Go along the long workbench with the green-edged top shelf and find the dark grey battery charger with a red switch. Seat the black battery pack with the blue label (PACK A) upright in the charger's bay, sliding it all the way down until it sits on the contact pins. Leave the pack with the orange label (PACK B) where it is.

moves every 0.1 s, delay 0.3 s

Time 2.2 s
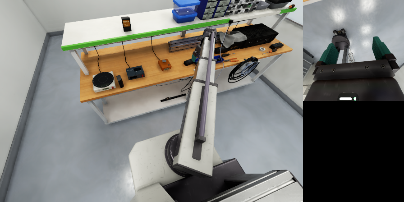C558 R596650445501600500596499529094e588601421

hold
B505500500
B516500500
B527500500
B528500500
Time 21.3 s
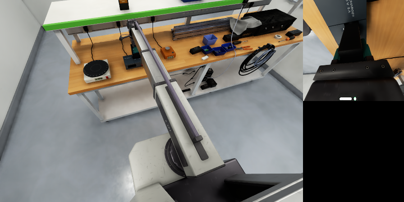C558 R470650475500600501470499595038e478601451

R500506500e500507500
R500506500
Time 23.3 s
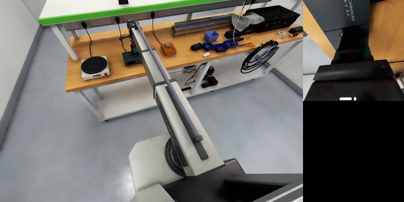C558 R470650475500600501470499595038e478601451

hold
hold
R500501499
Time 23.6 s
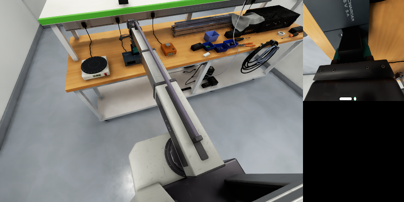C558 R470650475500600501470499595038e478601451

R500503499
R500504500
R500504500
R500503500
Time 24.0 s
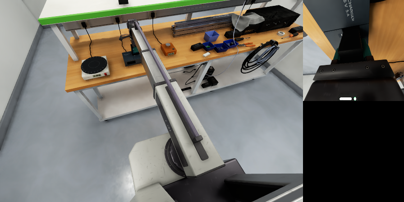C558 R470650475500600501470499595038e478601451

R500499500
hold
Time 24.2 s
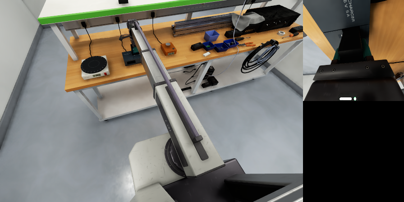C557 R470650475499600501470499595038e478601451

hold
hold
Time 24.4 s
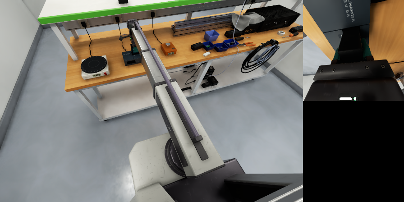C557 R470649475499600501470499595038e478601452

hold
R500501500500500500540
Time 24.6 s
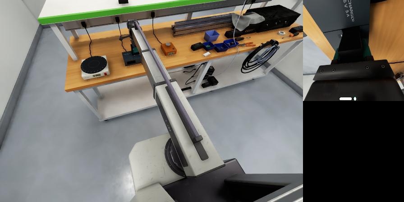C558 R470650475500600501470499595038e478601451

R500500500500500500540
R500500500500500500540
R500500500500500500540
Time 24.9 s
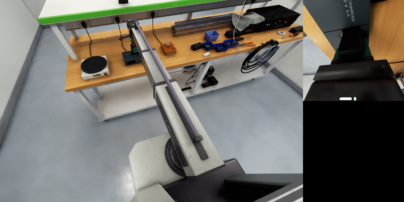C558 R470650475500600501470499595038e478601451

R500500500500500500540
R500500500500500500540
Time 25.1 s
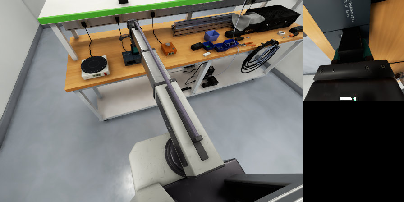C558 R470650475500600501470499595040e478601451

R500500500
hold
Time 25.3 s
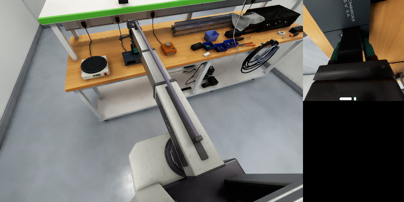C558 R470650475500600501470499595058e478601451

hold
hold
